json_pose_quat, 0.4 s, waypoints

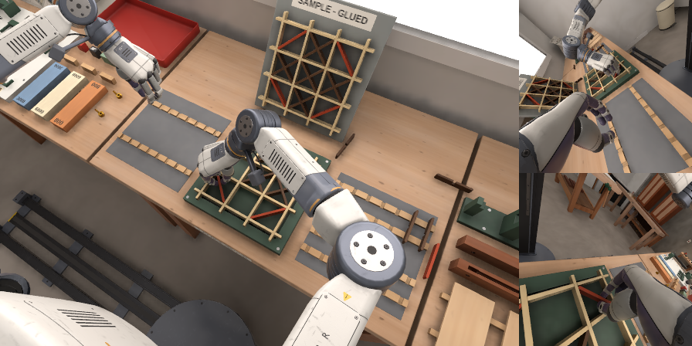R 475 97 31, -2 4 -100, -64 76 5, 0, tips 15 36 124, 16 57 126, 7 43 66, -9 40 59, -21 39 54. L 550 349 138, 0 0 -100, -2 100 0, 17, tips 15 -31 124, 24 -62 125, 6 -62 125, -10 -40 66, -21 -39 59. Camera 262 -196 740, 36 27 -89, 52 -85 -5
{"right": {"position": [0.475, 0.097, 0.031], "rotation": [0.004, 0.342, -0.939, -0.025], "gripper": 0.000, "thumb": [0.015, 0.036, 0.124], "index": [0.016, 0.057, 0.126], "middle": [0.007, 0.043, 0.066], "ring": [-0.009, 0.040, 0.059], "little": [-0.021, 0.039, 0.054]}, "left": {"position": [0.550, 0.349, 0.138], "rotation": [0.000, 0.008, -1.000, 0.002], "gripper": 0.017, "thumb": [0.015, -0.031, 0.124], "index": [0.024, -0.062, 0.125], "middle": [0.006, -0.062, 0.125], "ring": [-0.010, -0.040, 0.066], "little": [-0.021, -0.039, 0.059]}}

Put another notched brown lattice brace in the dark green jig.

{"right": {"rotation": [0.004, 0.342, -0.939, -0.024], "gripper": 0.006, "thumb": [0.016, 0.033, 0.124], "index": [0.015, 0.062, 0.126], "middle": [0.007, 0.045, 0.072], "ring": [-0.010, 0.041, 0.064], "little": [-0.021, 0.039, 0.057]}, "left": {"gripper": 0.016, "index": [0.024, -0.063, 0.125]}}
